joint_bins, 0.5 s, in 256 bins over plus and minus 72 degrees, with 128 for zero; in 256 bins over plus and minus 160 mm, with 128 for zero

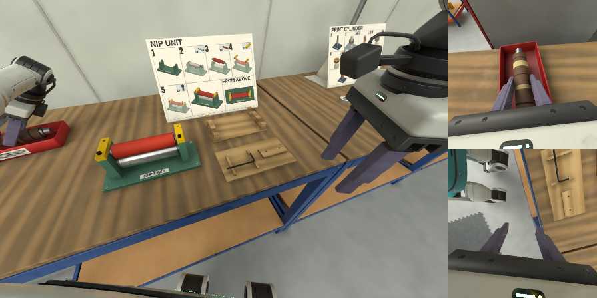R joints 123 51 -95 119 -62 98 -20, 350 -198 134, 0 0 -100, 100 -2 0, 70. L joints 95 43 -122 18 -106 89 96, 456 747 42, -36 61 -71, 86 51 0, 39. Torso joints 204. Base. Head 6 46. Camera 151 8 375, 69 7 -72, 10 -100 0

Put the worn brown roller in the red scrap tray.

128 128 128 128 128 128 128 138 125 128 129 126 129 126 128 108 128 128 128 128 128 128
